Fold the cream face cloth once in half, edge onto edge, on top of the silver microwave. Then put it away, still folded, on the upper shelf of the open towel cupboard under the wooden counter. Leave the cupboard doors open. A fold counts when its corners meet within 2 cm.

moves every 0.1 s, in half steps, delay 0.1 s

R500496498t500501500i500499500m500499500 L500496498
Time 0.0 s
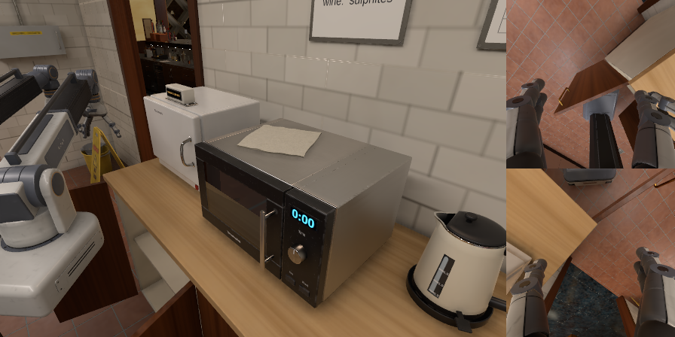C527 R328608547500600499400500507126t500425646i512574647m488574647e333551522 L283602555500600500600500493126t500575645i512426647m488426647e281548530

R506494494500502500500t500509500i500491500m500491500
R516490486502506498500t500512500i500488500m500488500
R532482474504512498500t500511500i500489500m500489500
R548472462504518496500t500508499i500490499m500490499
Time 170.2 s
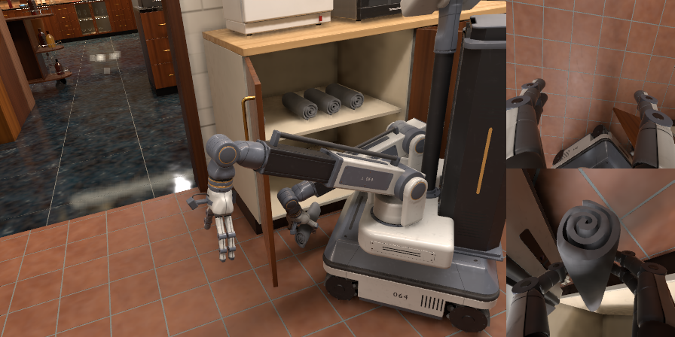C526 R535741579530589535407518533050t500465644i512531646m488533646e540679565 L464646451481598492458500591126t500574645i512427647m488427646e496597466

R508478499495472482500
R509478501494474483500
R509478501494474483500
R510480503494474483500
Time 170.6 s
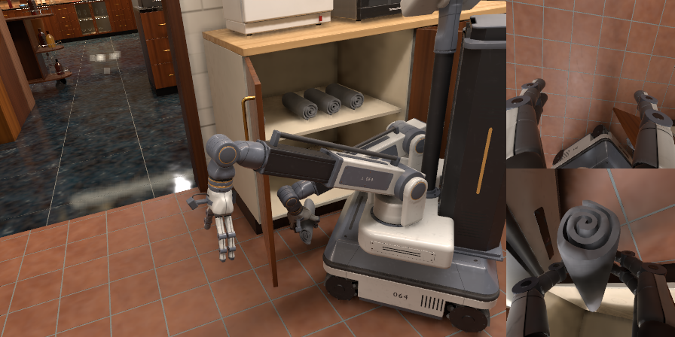C526 R537737580533587537406530513049t500466644i512531646m488533646e540676564 L464646451481598492458500591126t500574645i512427647m488427646e496597466

R510482503494472483500
R510482505493474481500
R508482503493474481500
R508484505493474481500
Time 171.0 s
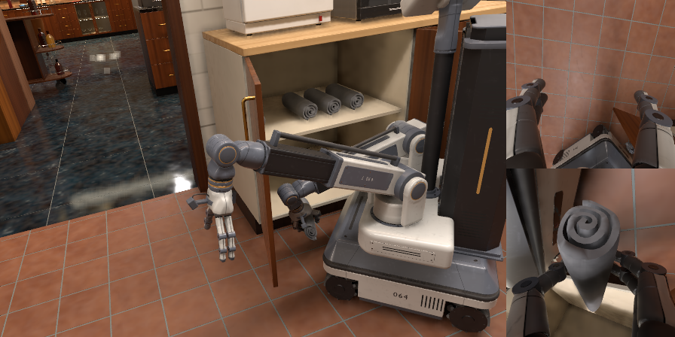C526 R539734580537584539410543492049t500466644i512531646m488533646e540675564 L464646451481598492458500591126t500574645i512427647m488427646e496597466

R508484505493474481500
R511486506493474481500
R510486509491474482500
R512488508491474482500
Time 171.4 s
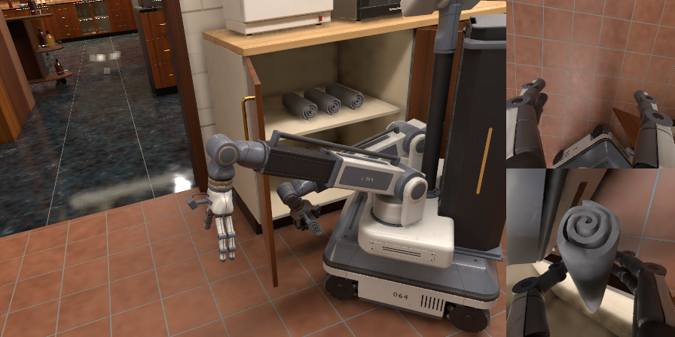C526 R541731581540582541420553473049t500466644i512531646m488533646e540674564 L464646451481598492458500591126t500574645i512427647m488427646e496597466

R511488511491476482500
R511490511491476482500
R511490513491476482500
R513492512491476482500
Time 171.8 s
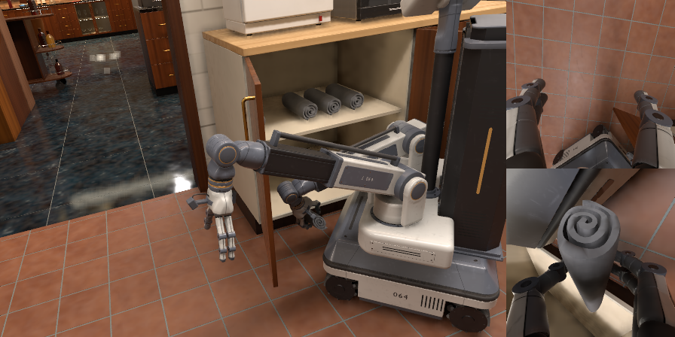C526 R543729584543580543434560455049t500466644i512531646m488533646e540674565 L464646451481598492458500591126t500574645i512427647m488427646e496597466

R514492514491476482500
R513492517490476480500
R513492518490476480500
R513494518490476480500
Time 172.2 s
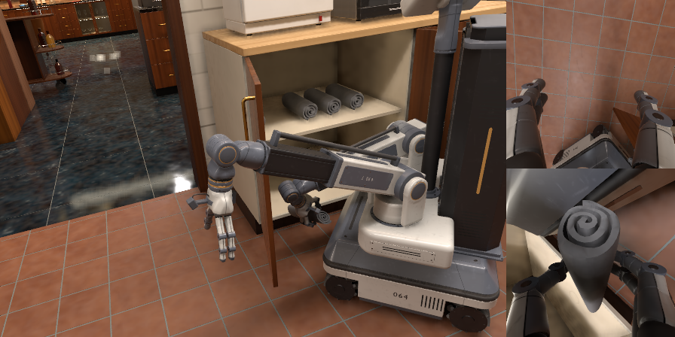C526 R546728587546577544452564440049t500466644i512531646m488533646e541675567 L464646451481598492458500591126t500574645i512427647m488427646e496597466

R514496520488476481500
R512496521488476481500
R513494523488476481500
R516496524488476481500
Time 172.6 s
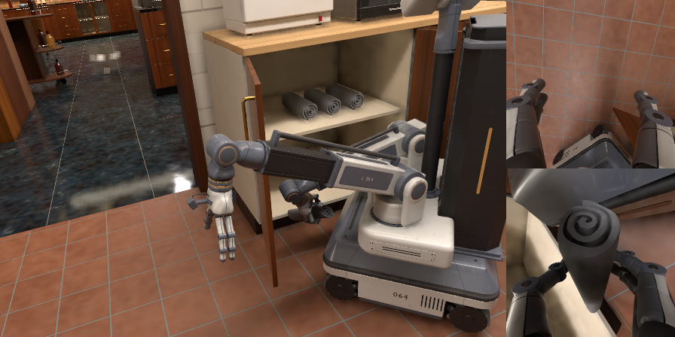C526 R549728591549574546473563427049t500466644i512531646m488533646e542675570 L464646451481598492458500591126t500574645i512427647m488427646e496597466

R516496526488478481500
R515496528488478481500
R515496528488478481500
R516498530488478479500
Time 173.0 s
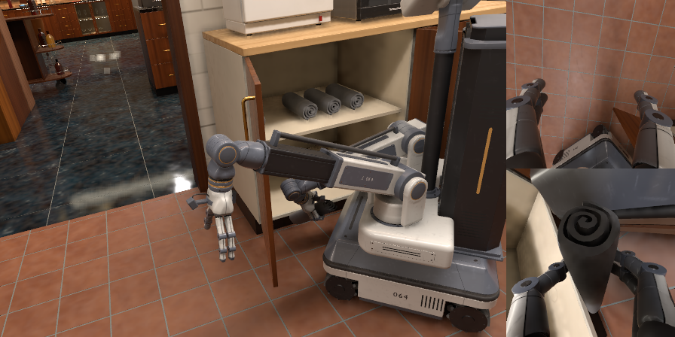C526 R552727597552571548495558419049t500466644i512531646m488533646e544677574 L464646451481598492458500591126t500574645i512427647m488427646e496597466

R517498532488478479500
R515498533488478479500
R515496535488478479500
R516496537488480479500
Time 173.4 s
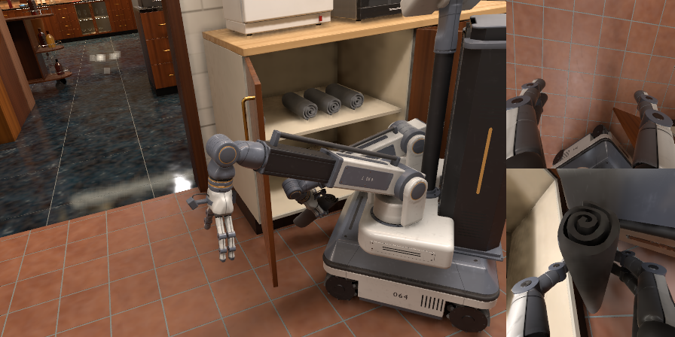C526 R556727604555567549517549414049t500466644i512531646m488533646e546678579 L464646451481598492458500591126t500574645i512427647m488427646e496597466

R515496539486480480500
R515496539486480480500
R515496539486480480500
R513496540488480479500
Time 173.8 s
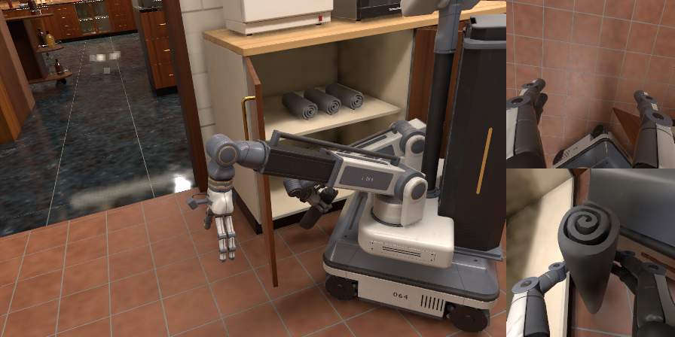C526 R559727612558564551536535414049t500466644i512531646m488533646e548680585 L464646451481598492458500591126t500574645i512427647m488427646e496597466

R514494542487480477500
R513494544485480478500
R513494544485482478500
R512492543486482480500
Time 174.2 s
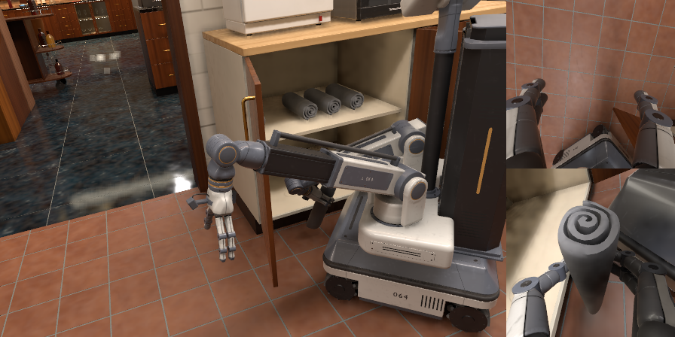C526 R562727621561560552553519417049t500466644i512531646m488533646e549681591 L464646451481598492458500591126t500574645i512427647m488427646e496597466

R509492539488484481500
R507492536489486483500
R506494526491490488500
R504494516495492493500i500480496
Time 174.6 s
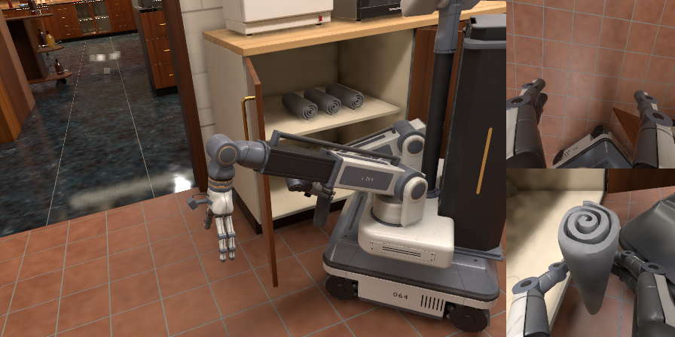C526 R564725629563556553563503422049t500466644i512531646m488533646e549682596 L464646451481598492458500591126t500574645i512427647m488427646e496597466

R503496507499496496500
hold
hold
hold
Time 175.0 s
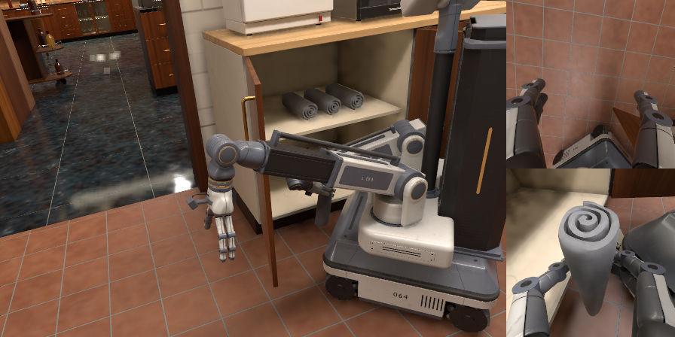C526 R565725630563556554565501424049t500466644i512531646m488532646e549682597 L464646451481598492458500591126t500574645i512427647m488427646e496597466

R504494505497500499500
R510488509493500498500
R520482518490500497500
R527478526489502494500
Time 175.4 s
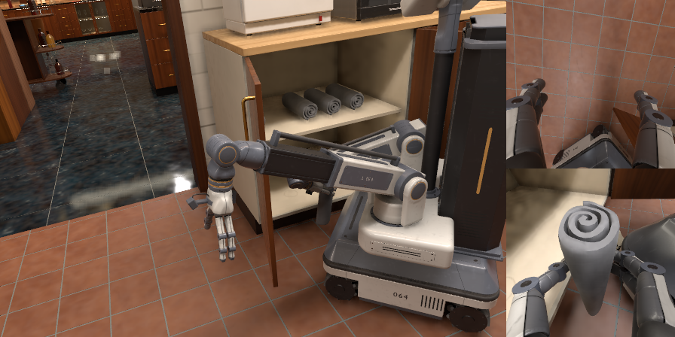C526 R567724632564557552565497424049t500466644i512531646m488532646e551680599 L464646451481598492458500591126t500574645i512427647m488427646e496597466

R533472536486502492500
R535470542486502491500
R539472545486502491500
R538474548486502491500
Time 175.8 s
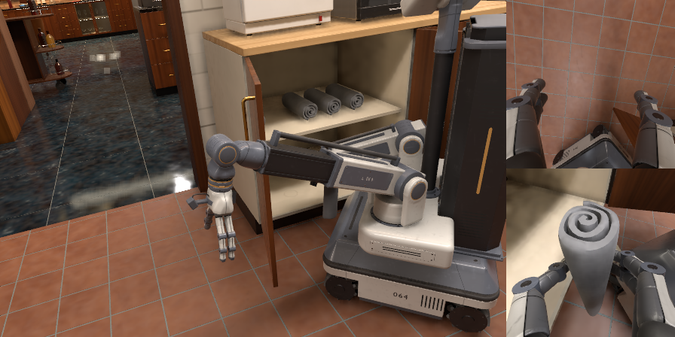C526 R574718641568558545563485424049t500466644i512531646m488532646e556675609 L464646451481598492458500591126t500574645i512427647m488427646e496597466

R540476549486502491500
R540478549486504491500
R541482546486506491500
R543488546486506492500
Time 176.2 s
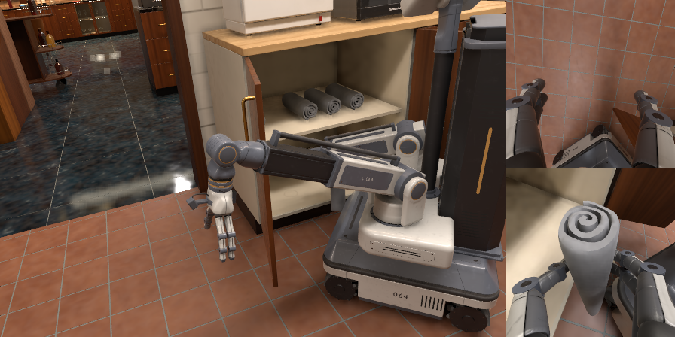C526 R583714650574558536559472424049t500466644i512531646m488532646e561672621 L464646451481598492458500591126t500574645i512427647m488427646e496597466

R548494542486508492500
R551500538488512492500
R554508529491514493500
R555514520491516493500
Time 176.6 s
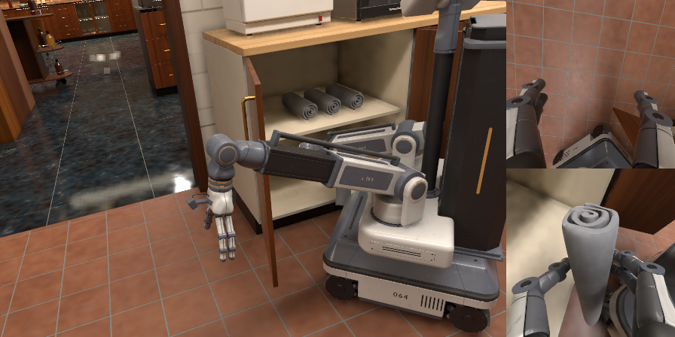C526 R593715658579557525551463422049t500465644i512531647m488531646e566673632 L464646451481598492458500591126t500574645i512427647m488427646e496597466

R555522509493520494500
R554528501495522493500
R553532493500522494500
R549534488504522494500
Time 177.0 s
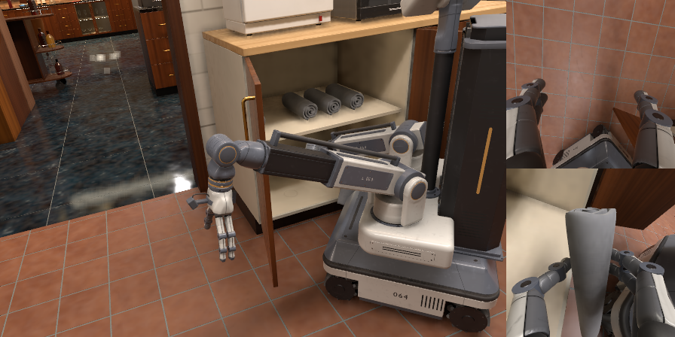C526 R605720659583555510536460415048t500465644i512531647m488530645e573678639 L464646451481598492458500591126t500574645i512427647m488427646e496597466

R544532487506522493500
R541528489510522492500
R538522492512522493500
R538518494513522495500
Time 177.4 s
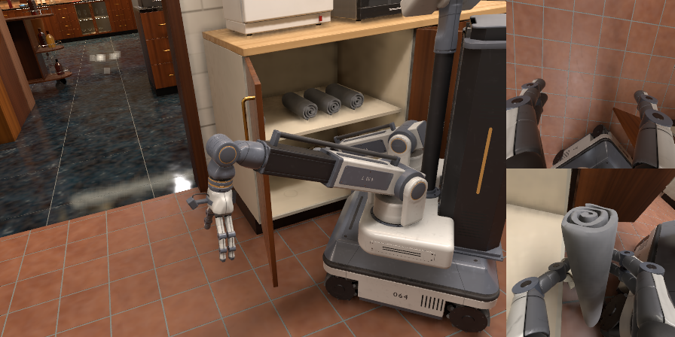C526 R614727656587550500519465408048t500465644i512531647m488531646e578685642 L464646451481598492458500591126t500574645i512427647m488427646e496597466

R542512499513522495500
R544508502514520492500
R541504506512518491500
R536500505510516494500
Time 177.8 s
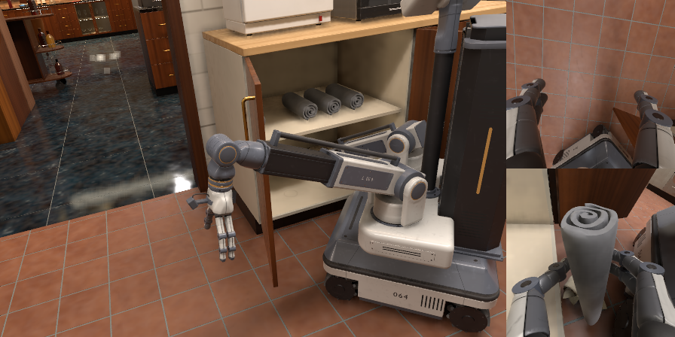C526 R623729656588546491504474404048t500465644i512531647m488531646e584689646 L464646451481598492458500591126t500574645i512427647m488427646e496597466

R527498504507512495500
R519496504505506496500
R510496503
hold
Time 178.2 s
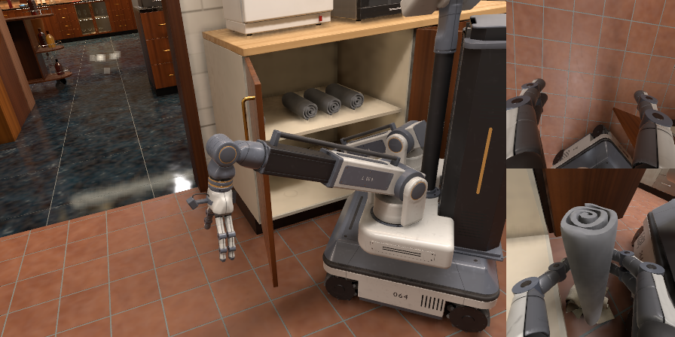C526 R627729657589544488497478403048t500465644i512531647m488531646e587690648 L464646451481598492458500591126t500574645i512427647m488427646e496597466

hold
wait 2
R500500496503502501500
R503502492504504500500
R506504487507506497500
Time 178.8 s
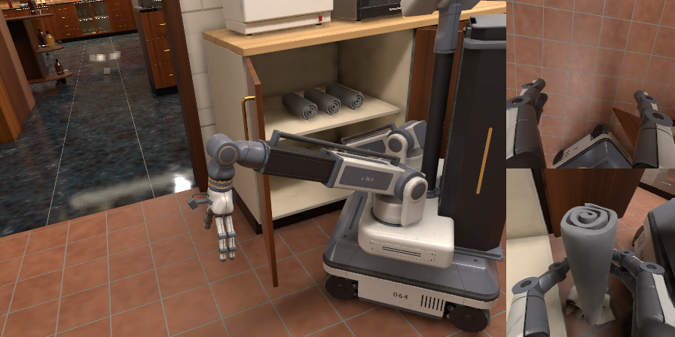C526 R627729656589544487496479402048t500465644i512531647m488531646e588690648 L464646451481598491458500591126t500574645i512427647m488427646e496597466

R507506484509506496500
R506508483509508496500
R506508483510508498500
R507508484512508498500
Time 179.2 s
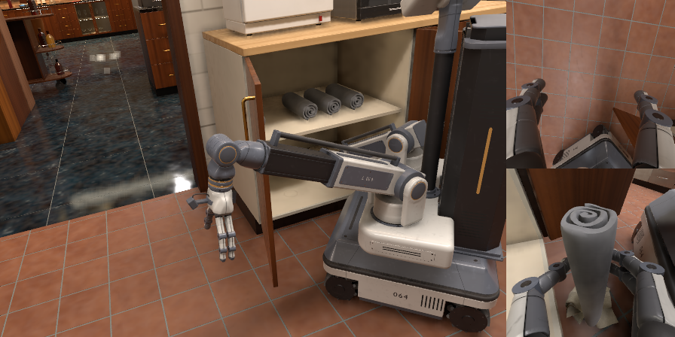C526 R629731652589543486491486401048t500465644i512531647m488531646e589692645 L464646451481598491458500591126t500574645i512427647m488427646e496597466

R507508484509508496500
R504506488507506497500
R503504490506504498500
hold
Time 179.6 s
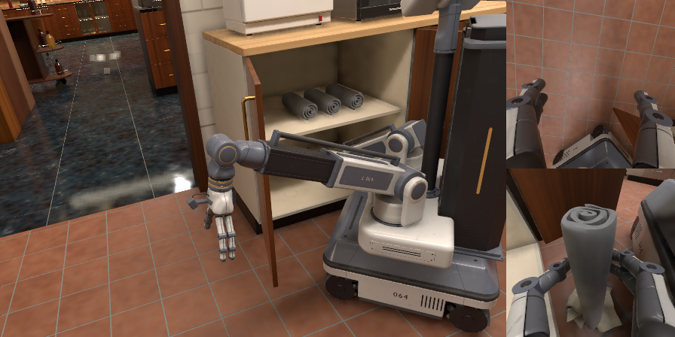C526 R630733650590542485486493401048t500465644i512531647m488531646e589694644 L464646451481598492458500591126t500574645i512427647m488427646e496597466

hold
hold
hold
hold
R502502499
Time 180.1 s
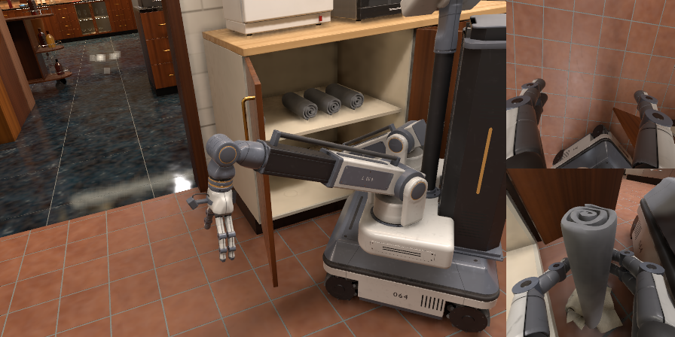C526 R630733649590542485486493401048t500465644i512531647m488531646e589694644 L464646451481598492458500591126t500574645i512427647m488427646e496597466

R502504499
R502504499
R500504500
R500506500
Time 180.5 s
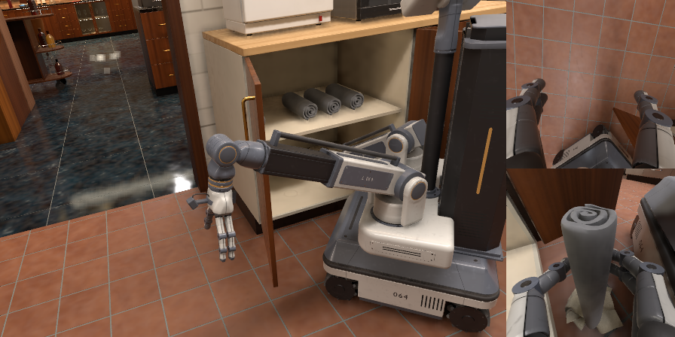C526 R630734649590541485486493401048t500465644i512531647m488531646e589695644 L464646451481598492458500591126t500574645i512427647m488427646e496597466

R500506500
R500496500
hold
hold
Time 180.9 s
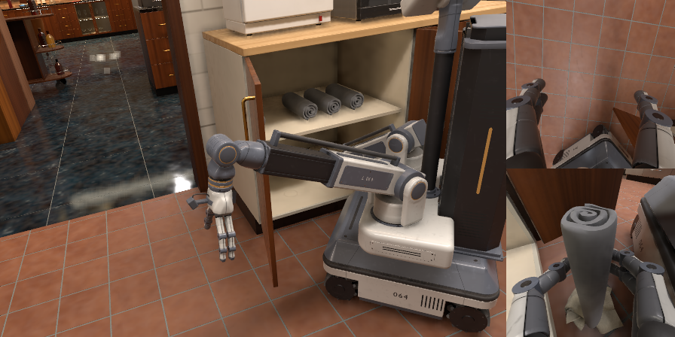C526 R630734649590541484486493401048t500465644i512531647m488531646e589695644 L464646451481598492458500591126t500574645i512427647m488427646e496597466

hold
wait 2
R496498501
R491500504
R482500505
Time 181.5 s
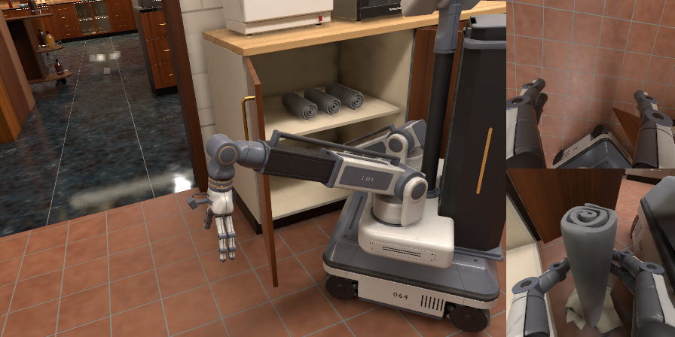C526 R629734650590541484486493401048t500465644i512531647m488531646e589695644 L464646451481598492458500591126t500574645i512427647m488427646e496597466

R477500507503500501500
R475500501506500504500
R475500497508500505500
R476500492509498507500
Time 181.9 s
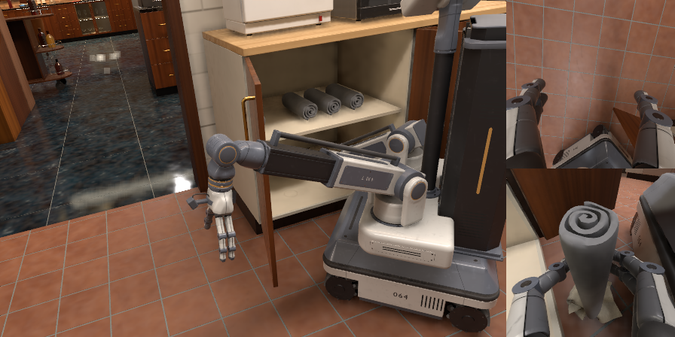C526 R624734650589543486486496401048t500466644i512530646m488532646e585694644 L464646451481598492458500591126t500574645i512427647m488427646e496597466

R476500488509498507500
R477498485509498507500
R477498485508498505500
R480498488506498504500
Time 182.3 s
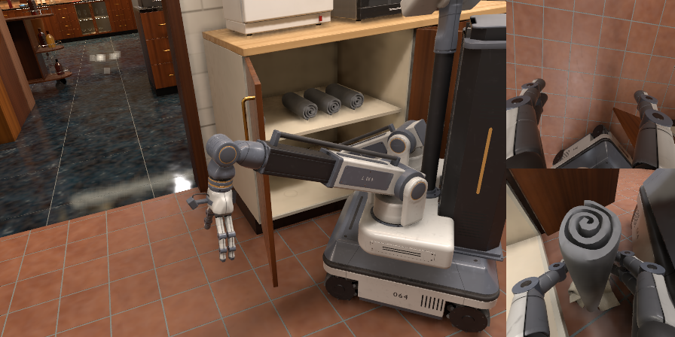C526 R619734647588547490488502401048t500465644i512530646m488532647e582692640 L464646451481598491458500591126t500574645i512427647m488427646e496597466

R486500492
R494498496501500504500
R497498499
hold
